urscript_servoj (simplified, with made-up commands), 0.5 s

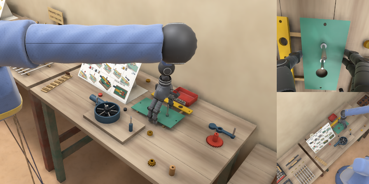R joints 98 45 -122 98 -63 1 -47, 764 -350 27, 0 0 -100, -99 -14 0, 122, tips 0 -73 177, 15 72 178, -15 72 178. Torso joints 759. Base. Camera -59 -1086 889, 55 62 -56, 76 -65 4
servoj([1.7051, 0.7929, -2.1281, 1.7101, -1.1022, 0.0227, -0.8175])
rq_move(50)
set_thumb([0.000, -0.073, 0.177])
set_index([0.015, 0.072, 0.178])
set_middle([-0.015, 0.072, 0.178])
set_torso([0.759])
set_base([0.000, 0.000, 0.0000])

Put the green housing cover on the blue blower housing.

servoj([1.7162, 0.7983, -2.1231, 1.7187, -1.1131, 0.0282, -0.8150])
rq_move(75)
set_thumb([0.000, -0.057, 0.178])
set_index([0.015, 0.059, 0.179])
set_middle([-0.015, 0.059, 0.180])
set_base([0.000, 0.000, -0.0001])
